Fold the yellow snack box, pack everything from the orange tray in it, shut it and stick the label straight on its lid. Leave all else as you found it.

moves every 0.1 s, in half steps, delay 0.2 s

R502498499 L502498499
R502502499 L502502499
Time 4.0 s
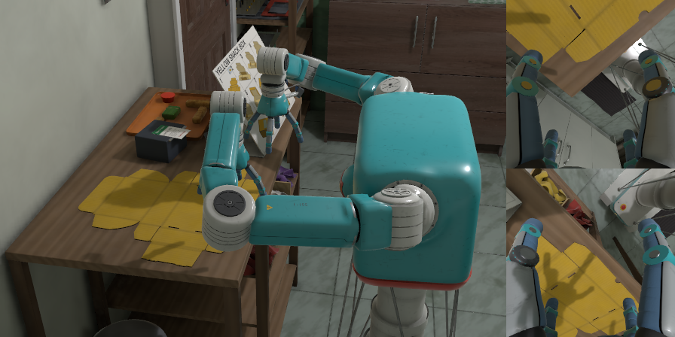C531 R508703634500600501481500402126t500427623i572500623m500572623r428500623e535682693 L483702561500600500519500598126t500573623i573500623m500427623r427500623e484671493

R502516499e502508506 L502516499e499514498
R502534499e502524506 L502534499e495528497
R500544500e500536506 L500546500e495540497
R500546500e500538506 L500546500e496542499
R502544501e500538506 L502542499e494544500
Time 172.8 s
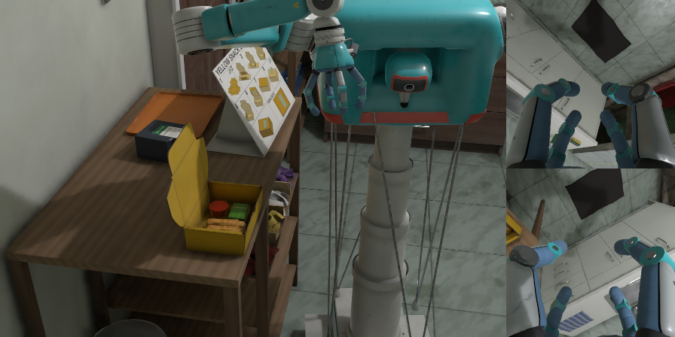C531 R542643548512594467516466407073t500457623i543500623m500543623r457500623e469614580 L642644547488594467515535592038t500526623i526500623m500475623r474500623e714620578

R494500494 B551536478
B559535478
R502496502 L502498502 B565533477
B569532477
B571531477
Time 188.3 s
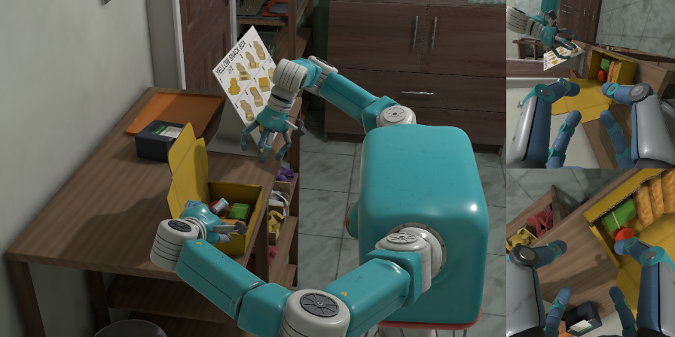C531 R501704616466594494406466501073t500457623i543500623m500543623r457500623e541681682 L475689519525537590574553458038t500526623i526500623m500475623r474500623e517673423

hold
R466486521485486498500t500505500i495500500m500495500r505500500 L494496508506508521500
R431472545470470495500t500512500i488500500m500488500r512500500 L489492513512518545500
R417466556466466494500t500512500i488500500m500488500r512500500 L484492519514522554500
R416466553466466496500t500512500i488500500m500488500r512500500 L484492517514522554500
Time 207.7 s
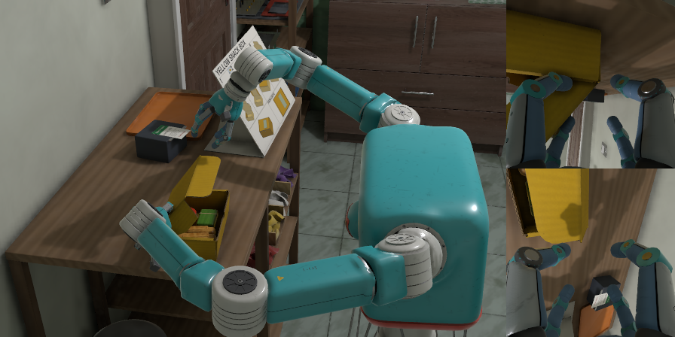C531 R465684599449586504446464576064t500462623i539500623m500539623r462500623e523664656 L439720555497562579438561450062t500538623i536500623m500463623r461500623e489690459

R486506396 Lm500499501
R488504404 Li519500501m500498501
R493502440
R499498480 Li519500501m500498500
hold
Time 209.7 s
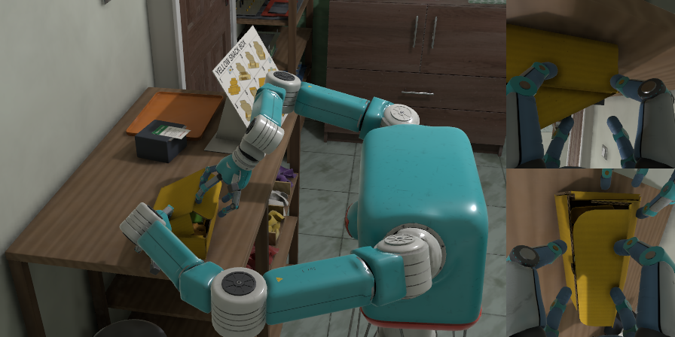C531 R470715573440580506451457576075t500457623i544500623m500545623r456500623e513676641 L439722555497562578438560450064t500538623i557500624m500461623r461500623e489691459

R496510501500500500500m500499501
Li494500499
Ri499500500m500498501 Li495500499
Rm500498500
L500496498501498498500t500504500i501500500m500496500r496500500
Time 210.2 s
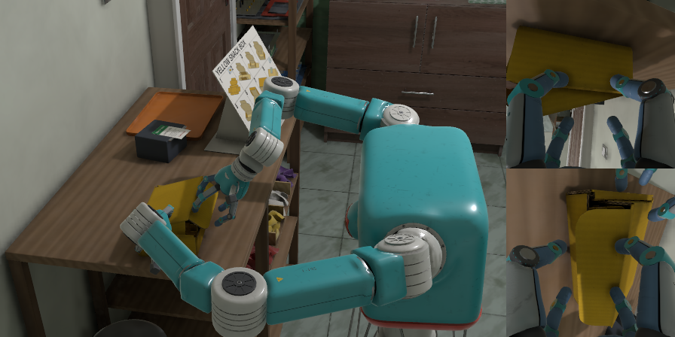C531 R469718574439579506451456576074t500457623i544500623m500544624r456500623e513678641 L439722555497562578438560450064t500538623i540500623m500461623r461500623e489691459

L488488487510492483500t500513500i511500500m500488500r488500500
L473482476520484466500t500520500i521500500m500480500r480500500
L463482483524480457500t500522500i523500500m500479500r478500500
L458486498523480455500
L455488511522480457500t500507499
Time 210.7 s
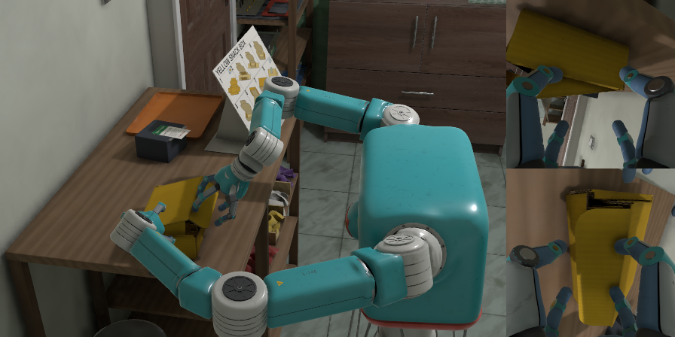C531 R469718573439579506451457576074t500457623i544500623m500543624r456500623e513678641 L434719552501553585458577453102t500558624i557500624m500443624r443500624e489694459

L453490516522478457500
Rm500500499 L452488521524478457500
L456490520522480459500m500499500
L474494511514488476500
hold
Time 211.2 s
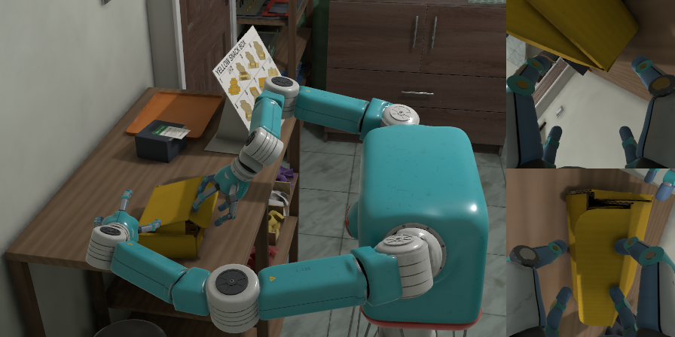C531 R468718574439579506451457576073t500457623i544500623m500543623r456500623e513678641 L421716557501533594502594467116t500565623i565500623m500436623r436500624e486699474

L500496500
hold
hold
L504498517
R502494500 L507498533
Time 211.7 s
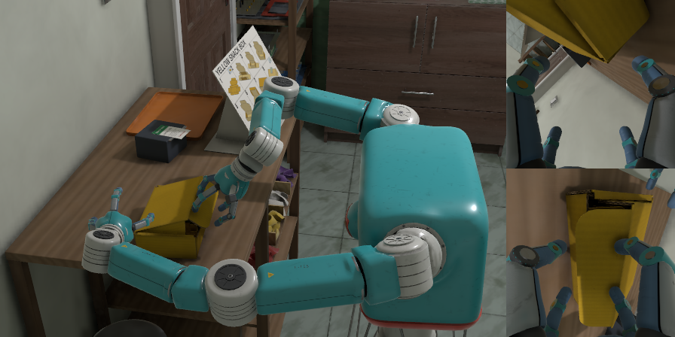C531 R468718573439579506451457576073t500457623i544500623m500543623r456500623e513678641 L420716557500531595505595469116t500565623i565500623m500435623r435500623e486699475

R500480502500500498500 L509496541
R500462502499500496500 L509496535
R502454501500500494500m500501501 L511496526500502500500
R500452502500502494500 L513498517
R493452504499502494500 L508498508500500500500
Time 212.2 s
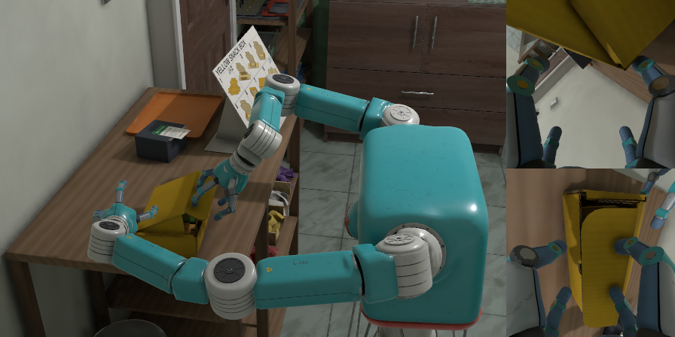C531 R469712574441581506450458576073t500457623i544500623m500543623r456500623e513675641 L422716566500531595505595469116t500565623i565500623m500435623r435500623e485699481

R483450506498500492500 L504498501
R458450513498500486500e503474487
R440454515500502484500
R459474510499502490500
R488490503499500496500 Lt500499501
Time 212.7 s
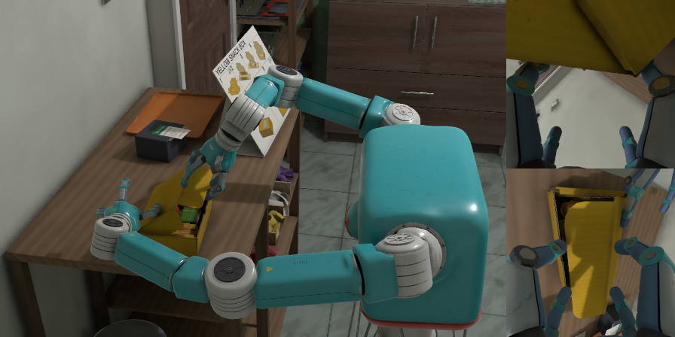C531 R460699576450587505447465577074t500457623i544500623m500544623r456500623e514669638 L423716567500531595505595469116t500565623i565500623m500435623r435500623e485699480

hold
Lt500499500
hold
R502500501
R506516499
R509532496
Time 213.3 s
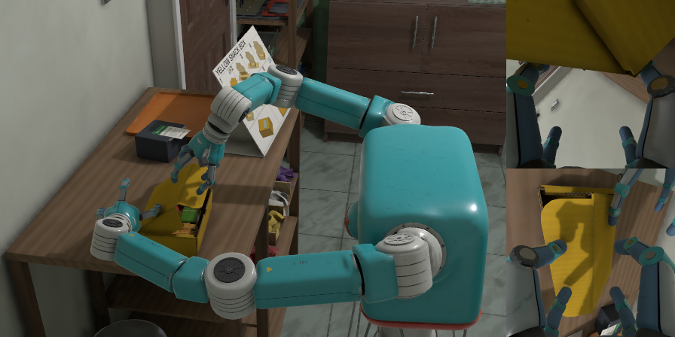C531 R458699577452588505446466577074t500457623i544500623m500544623r456500623e514668638 L423716567501531595505595469115t500564623i565500623m500435623r435500623e485699480

R510540498500500502500
R510538499500500508500
R504536501502500516500
R500532500503500520500
R498520500502500514500r499500501
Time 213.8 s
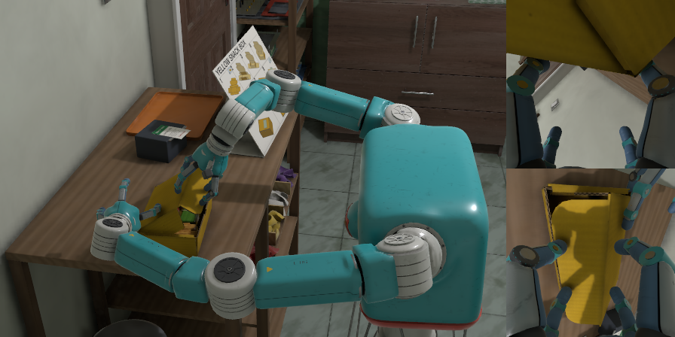C531 R460708576447584506448462577074t500457623i544500623m500544623r457500623e513674640 L423716567501531595505595469116t500564623i565500623m500435623r435500623e485699480

hold
Rr499500501 Lt500501500
hold
R500500500
R492510502501500504500
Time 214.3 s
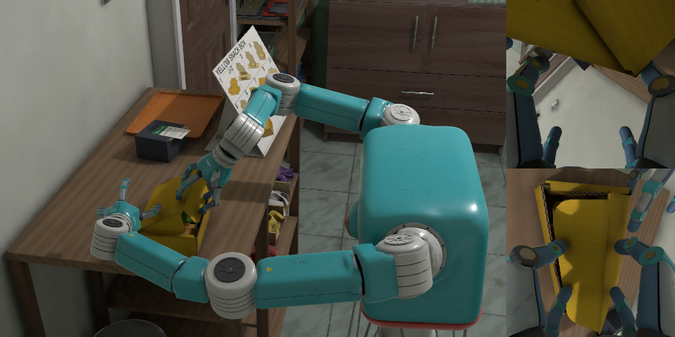C531 R459711576442581506451459577074t500457623i544500623m500544623r457500623e513675641 L423716567501531595505595469116t500565623i565500623m500435623r435500623e485699480

R486522503500498506500r498500500
R488530503499498504500
R494528501e499514502 Lt500499500
R500518498500500502500r501500500e500502502
Re500500500
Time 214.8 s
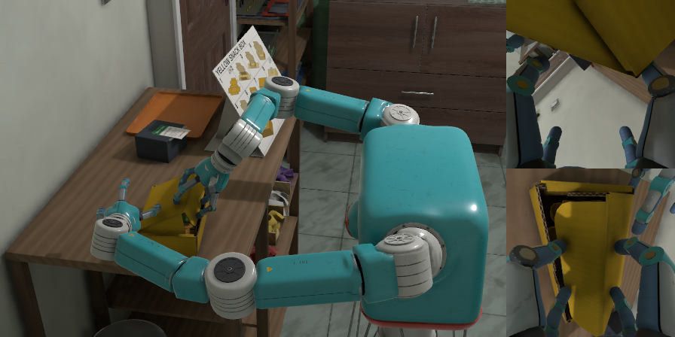C531 R457716577440580506451457576074t500456623i544500623m500544623r455500623e513679642 L423716567501531595505595469117t500565623i565500623m500435623r435500623e485699480

hold
hold
R499500502499498480500m500499500
R497500505497496457500
R503498503495496450500r502500500
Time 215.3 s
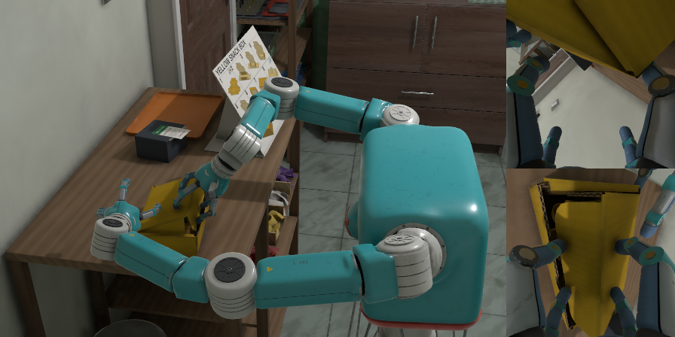C531 R457718577444583506449460576075t500456623i544500623m500544623r455500623e513678641 L423716567501531595505595469116t500565623i565500623m500435623r435500623e485699480

R510498499495498448500m500499499
R514504498495500448500i499500499r501500499 Lt500500501
R512506497495500448500m500498500r500500499
R512514497497500449500i498500499m500497500r499500500
R510518498497500455500i498500500 Lt500500499
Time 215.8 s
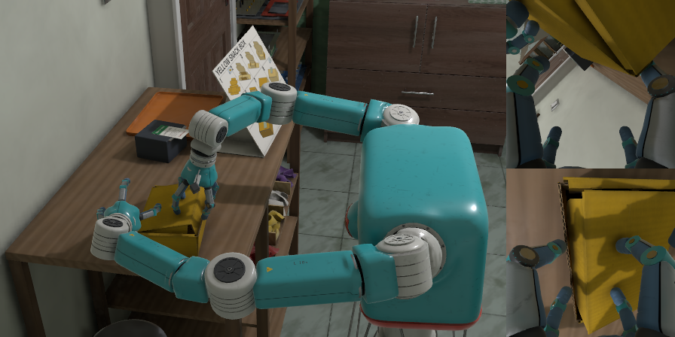C531 R459719577488599501436491576076t500456623i545500623m500545623r457500623e510680632 L423716567501531595505595469116t500565624i565500623m500435623r435500623e485699480

R508512498497500474500 Lt500500499
R506504499m500497500
Ri499500501
R504500499500498498500m500498501
hold
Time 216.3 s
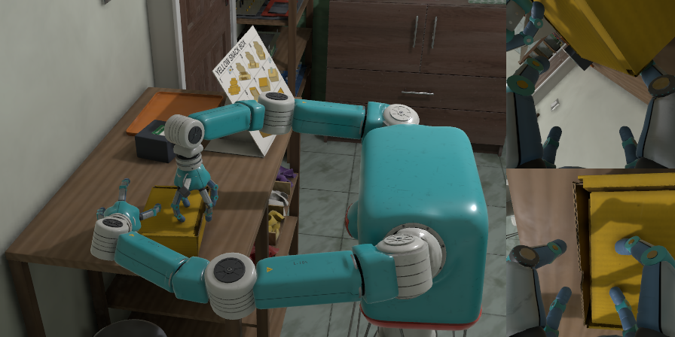C531 R461722577508600499436506576073t500456623i544500623m500543623r456500623e509682625 L423716567500531595505595469116t500565623i565500623m500435623r435500623e485699480

Rm500501500
hold
R504498499t500504500i495500500m500496500r504500500 L502494500t500495500i496500500m500504500r503500500
R502488500t500512500i488500500m500488500r512500500 L500476492t500488500i488500500m500511500r511500500
R504474501t500512500i488500500m500488500r512500500 L499462482500504506500t500489500i488500500m500511500r511500500
R508454506t500512500i488500500m500488500r512500500 L502468485498512525500t500492500i489500500m500511500r511500500
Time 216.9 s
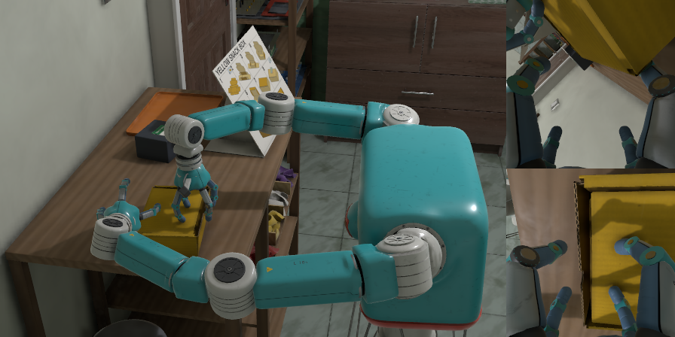C531 R461721577509600499435506576059t500464623i537500623m500536623r462500623e509681625 L422713566501531595505595469101t500557623i557500623m500442623r442500624e485698480

R514446521501502504500t500512500i488500500m500488500r512500500 L507482496496522542500t500495500i488500500m500511500r511500500
R511458551508508523500t500503499i496500499m500496499r504500499e514472569 L511492501494526549500t500496500i488500500m500511500r511500500
R505478577517512543500t500512496i483500494m500483494r517500494e524476601 L513494503495528551500t500495500i488500500m500512500r511500500
R504490588520514553500t500504500i495500500m500496500r505500500 L515492502495528551500t500493500i488500500m500512500r511500500
R504492588520516553500t500502501 L515494502495526551500t500492500i488500500m500512500r512500500
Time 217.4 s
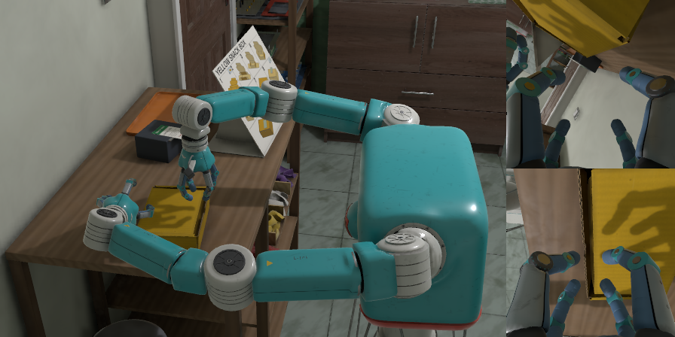C531 R462712590487599508441486580027t500479621i521500621m500519621r479500621e512675638 L424710565508537593461587469076t500548623i540500623m500459623r458500624e485695482

R502490588520516553500t500504499i494500498m500494498r506500498 L515494502495526551500t500491500i488500500m500512500r512500500
R502492586520514555500t500515493i479500489m500479489r521500489 L516494500495526551500t500488500i487500500m500513500r513500500
R504496586520514555500t500498501i502500501m500503501r498500501 L515494502495528551500t500488500i487500500m500513500r513500500
R502500588522516554500 L515496502494528549500t500488500i487500499m500513499r513500499
R499504593521516550500t500491504e540508558 L515496502494526549500t500488500i494500499m500511499r512500499
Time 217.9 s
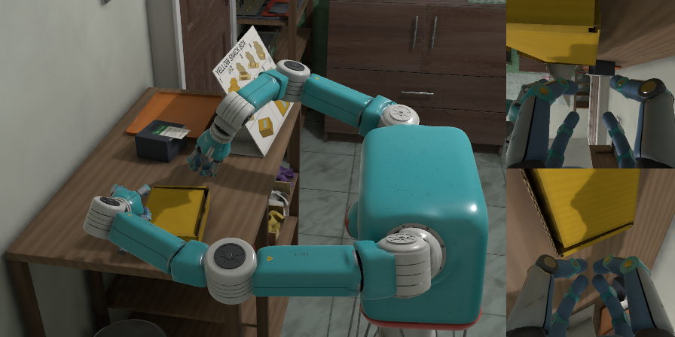C531 R461710615443577530471447580015t500484621i513500619m500512619r487500619e523673661 L428710565512546588419556482041t500531623i522500624m500477624r476500624e485692483

R501506599519514549500e544514557 L515496500495526551500t500488500i494500500m500506500r506500500
R500508603518512547500e549524562 L516494500495526551500t500488500i496500500m500504500r505500500
R499514608518512545500e550528557 L517494502495528551500t500494498i489500496m500510496r510500496
R499516608518512545500e548532550 L515494502496528549500t500498500i498500500m500502500r502500500
R499520608518512545500e547536546 L515494502496526549500t500495498i493500497m500507497r507500497
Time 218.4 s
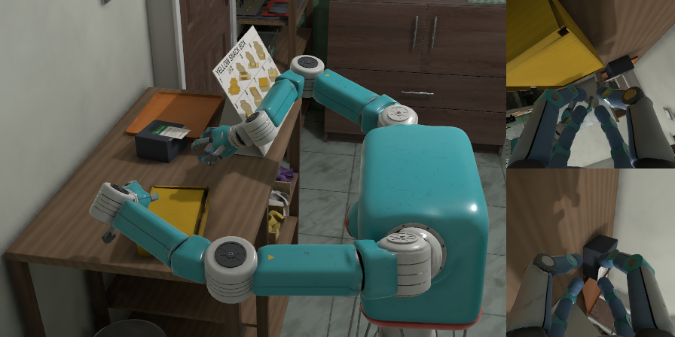C531 R460713643422539549510429570030t500478623i521500623m500522623r479500623e535678677 L432709566510556582401512504013t500516622i511500622m500489622r489500622e485690480

R499520608518512545500e542538537 L515494502495526551500t500487494i485500491m500515491r515500491e499500488
R497518600515512542500e534538528 L515494502495526551500t500499500i499500500m500501500r501500500e502498483
R499508560511506526500e519524516 L517494502496526549500t500503502i507500503m500494503r493500503e503494479
R501502520504502509500e508510506 L516498500494526549500t500504503m500494503
L515492500495528551500
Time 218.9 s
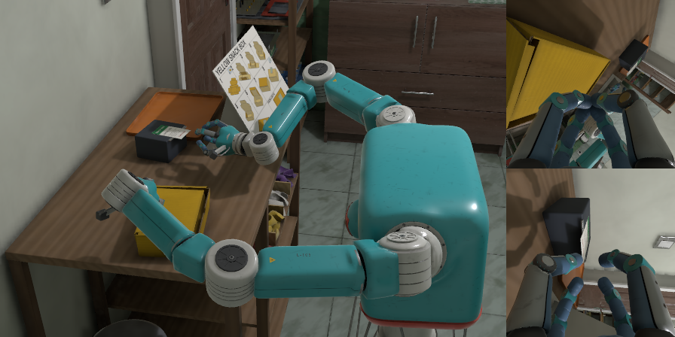C531 R459717666420507559538429559030t500478623i522500623m500522623r478500623e545687686 L435709566504562578408472527008t500512622i509500621m500490622r491500621e485690476

L516496500496526547500i502500501
L511498501497516528500
hold
L502496500500500502500
hold
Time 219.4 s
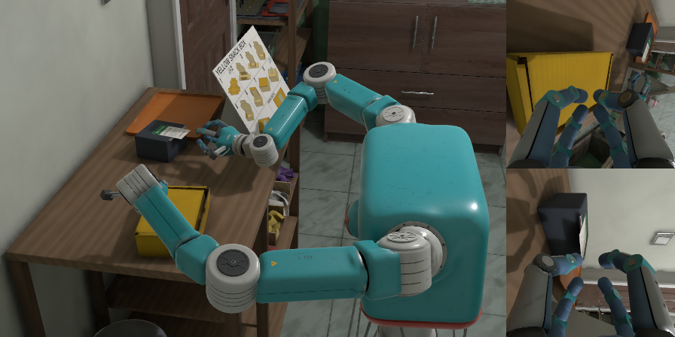C531 R459717666420506560539429559030t500478623i522500623m500522623r478500623e545687686 L437709566497565576428446543013t500514623i514500623m500487623r486500623e486688472

hold
R485508514
R466518529
R459520533
R461516533
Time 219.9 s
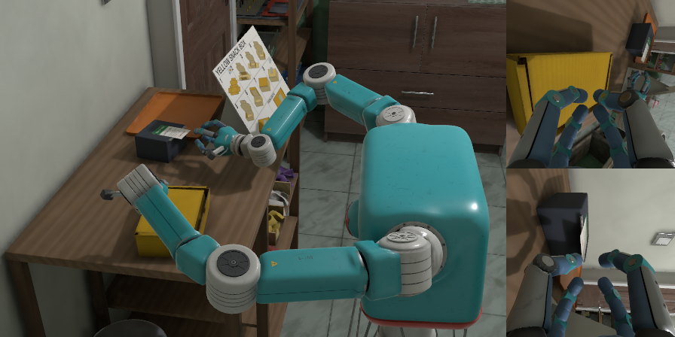C531 R455719669420506560539429559030t500478623i522500623m500522623r478500623e545689686 L437709566497565576428446543013t500514623i514500623m500487623r486500623e486688472

R466510527
R469506524
R473502522
R474500521e493514496
R485498512e495512497
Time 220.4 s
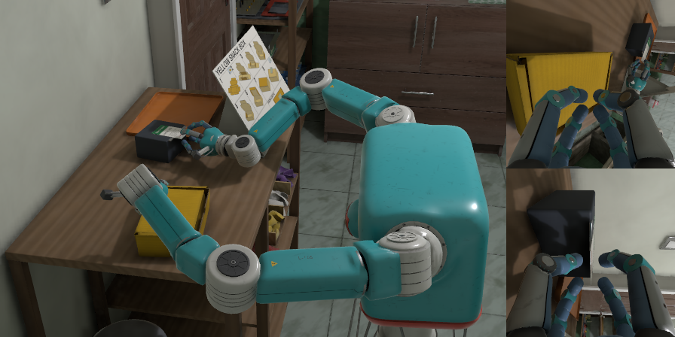C531 R445722677420506560539429559030t500478623i522500623m500522623r478500623e542692684 L437709566497565576428446543013t500514623i514500623m500487623r486500623e486688472

hold
hold
hold
Rt500504500i496500500m500496500r504500500
Rt500505500
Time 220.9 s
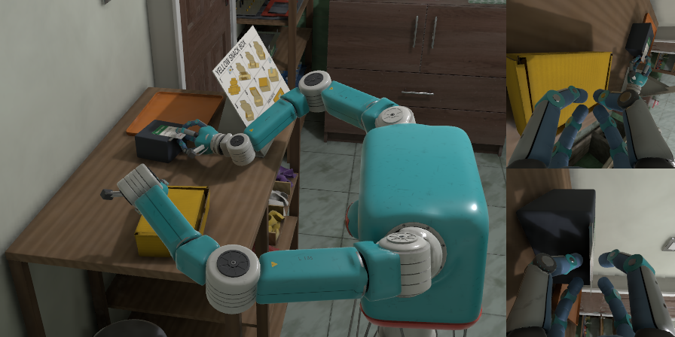C531 R443722679420506560539429559030t500478623i522500623m500522623r478500623e542693684 L437709566497565576428446543013t500514623i514500623m500487623r486500623e486689472

Rt500505500i495500500m500495500r505500500
Rt500505500i495500500m500495500r505500500
Rt500505500i495500500m500495500r505500500
Rt500505500i495500500m500495500r505500500
Rt500505500i495500500m500495500r505500500
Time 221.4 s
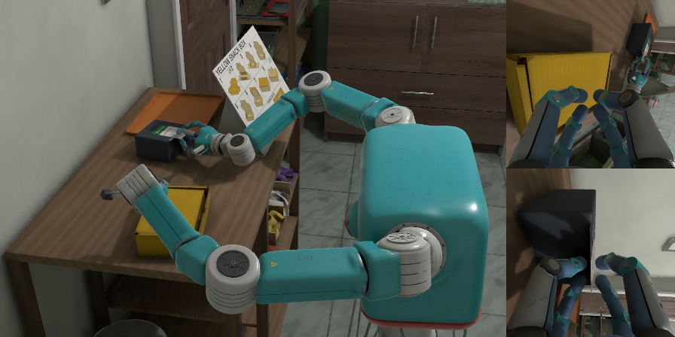C531 R443722679420506560539429559016t500486623i515500623m500515623r485500623e542693684 L437709566497565576428446543013t500514623i514500623m500487623r486500623e486689472

Rt500505500i495500500m500495500r505500500
Rt500505500i495500500m500495500r505500500
Rt500505500m500494500r505500500
Rt500505500i500500499m500499500r506500500
Rt500501499m500500499r506500499
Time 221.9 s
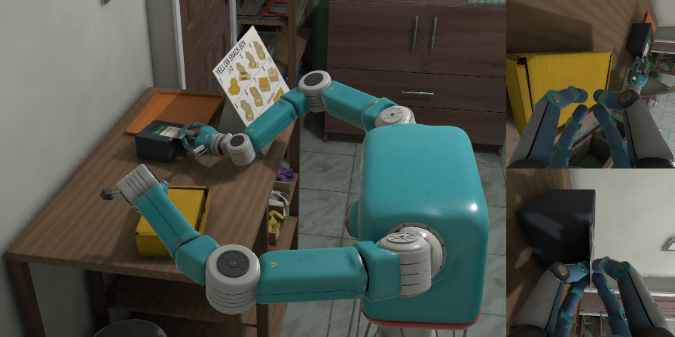C531 R443722678420506560539429559003t500493624i510500624m500509624r491500624e542693684 L437709566497565576428446543013t500514623i514500623m500487623r486500623e486689472

Rt500509494i486500493m500486492r513500492
Rt500516489i476500485m500476484r523500483
Rt500520486i472500480m500471479r527500477
Rt500520485i472500479m500471478r528500476
R502498500500500500500t500522484i471500477m500471476r529500475
Ri472500478m500471477
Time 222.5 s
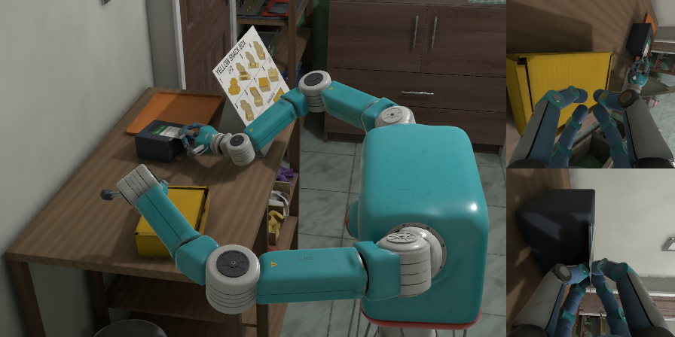C531 R443722679420505560539429559000t500495623i507500622m500507623r494500623e542693684 L437709566497565576428446543013t500514623i514500623m500487623r486500623e486689472

hold
hold
hold
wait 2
R502500500
R502498500
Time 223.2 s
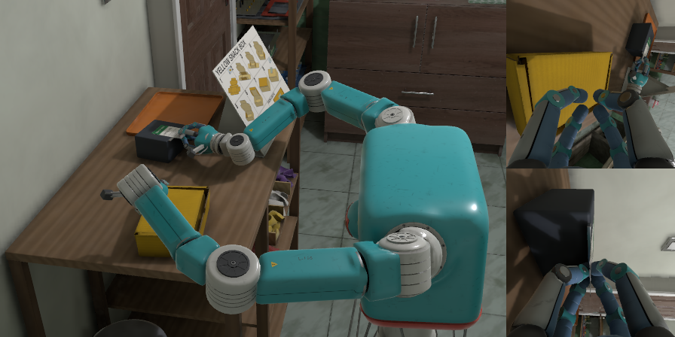C531 R443722679420505560539429559000t500495623i507500622m500506622r494500623e542693684 L437709566497565576428446543013t500514623i514500623m500487623r486500623e486689472

R505484497
R508466492
R514442467500498498500t500520486i476500483m500475482r526500480
R516428440499494494500t500516489i481500488m500480487r521500485
R507442416497490488500e481464484
R499464399496488485500i481499487e466474474
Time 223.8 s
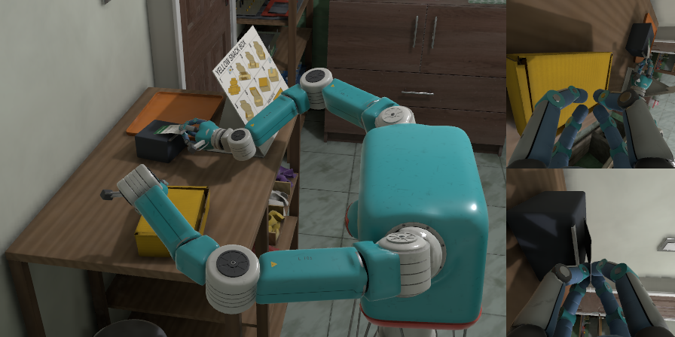C531 R445714674419507559537429560000t500495623i506500622m500506622r494500623e543688685 L437709566497565576428446543013t500514623i514500623m500487623r486500623e486689472

R497476391496488485500t500517489e456478464
R496480389496486483500
R499478391497486482500
R503484390498486484500e455488454
R505488389497488486500e454488450
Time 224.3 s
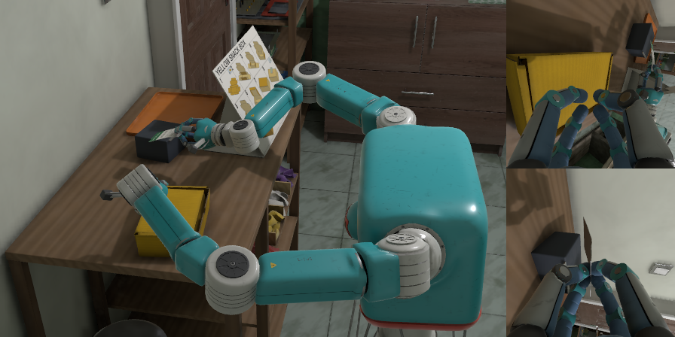C531 R444706643415523547517427566000t500495623i507500622m500506623r494500623e532682675 L437708566497565576428446543013t500514623i514500623m500487623r486500623e486689472

R511492390497490486500e454490444 Le500502500
R515498391497490488500e458494441
R517500390497490488500t500517488i481499488e459496436
R521502391498492490500e460498432
R523502391498492490500e463500429
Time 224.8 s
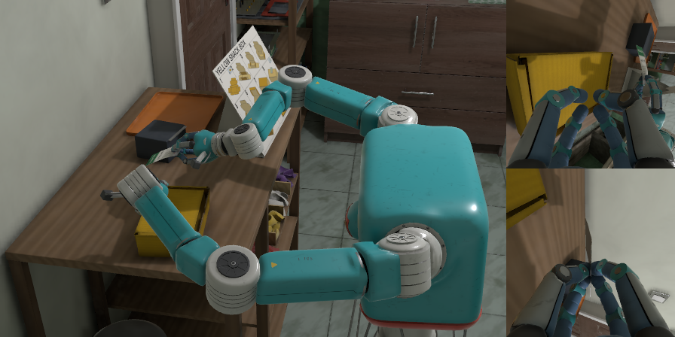C531 R447705613414535537501428569000t500495623i507500622m500506623r494500623e520680659 L437709566497565576428446543013t500514623i514500623m500487623r486500623e486689472

R524504393497490488500e466500426
R522506401498492490500t500518488i481499488m499480487e473500426
R517502438499494494500i481499488m499480487
R509496477i481499488m499480487
Ri481499488m499480487
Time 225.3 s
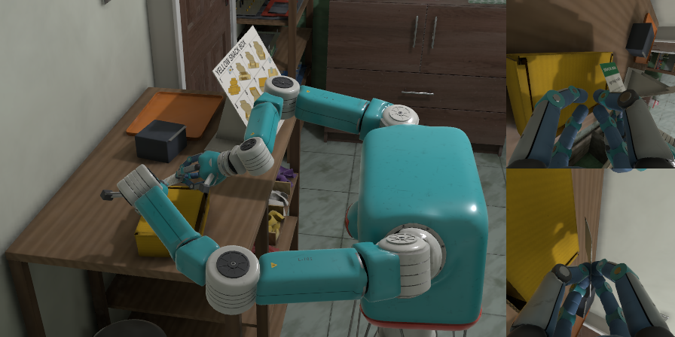C531 R452707588415542531490429570000t500495623i507500622m500506623r494500623e512679642 L437709566497565576428446543013t500514623i514500623m500487623r486500623e486689472

Rt500518487i481498488m499480487
R500502500i482498488m499480487 L501498506
R500518502497498495500i482498488m499480487 L497508536
R499538504495496489500i482498488m499480487 L489520571
R499544504498496490500i482498488m499480487 L486526588
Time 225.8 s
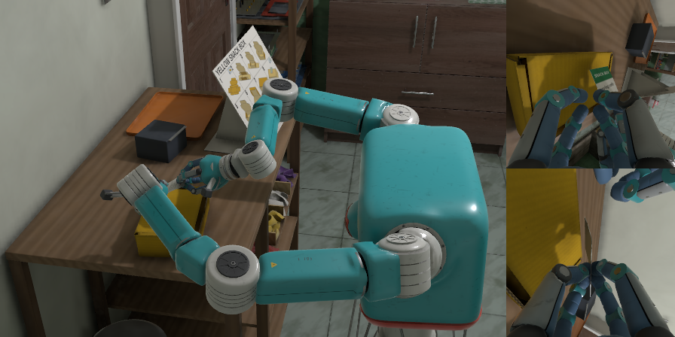C531 R452708587415543530489430570000t500495623i507500623m500506623r494500623e512681642 L437709568497564576428446543013t500514623i514500623m500487623r486500623e485689475

R500538502500498494500i482498488m499480487 L488524582500500500500
R503520497i482498489m499481487 L496512549
Ri482498489m499481487 L500502516
R502498500i482498489m499481487 L500496500
Ri482498488m499481487 L502496500500500500500
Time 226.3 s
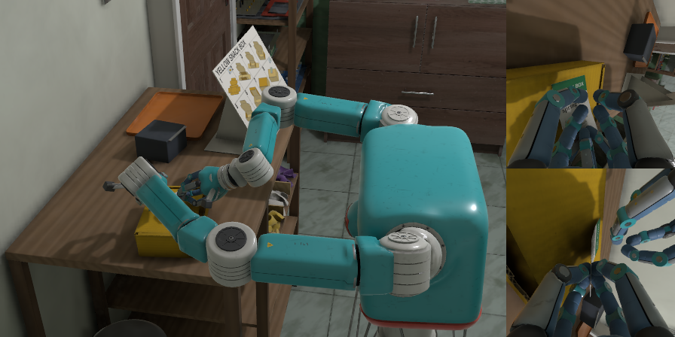C531 R452717588417549527483432571000t500495623i507500623m500506623r494500623e512686643 L434715585497565576428446543013t500514623i514500623m500487623r486500623e485690493

Ri482498488m499481487
Ri482498488m499481487 L502498501
Ri482498488m499481487 L507510513
Ri482498488m499481487 L513524526
Rt500519486i482498488m499481487 L512532524
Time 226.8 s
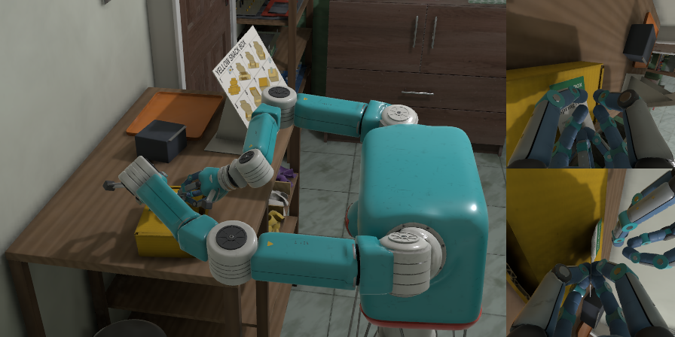C531 R452717588417549527483432571000t500495623i507500623m500506623r494500623e512686643 L434715586497565576428446543013t500514623i514500623m500487623r486500623e486691493

R502496500i482498489m499481488 L509530510
Ri482498489m499481488 L506524500
Ri482498489m499481488 L506518499
Ri482498488m499481487 L504520501
Rt499521484i479498486m499478484r524500482 L504522501m500493502
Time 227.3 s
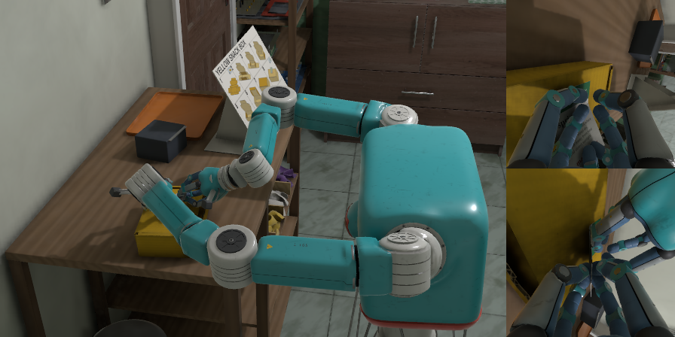C531 R452717588417549527483432571000t500495623i507500623m500506623r494500623e512686643 L437722589497564576428446543009t500514623i514500623m500491622r486500623e486695494

Rt499523482i477498483m499475481r526500479 L506522500m500491503
Rt499524480i474498480m499473478r529500475 L506520500i503500502m500490504
Ri474498481m499473479r529500476 Li504500502m500488505
Rt499524480i475498481m499473479 Li505500502m500486505
Rt500519486i480498486m499479485r523500483 Li506500502m500485505
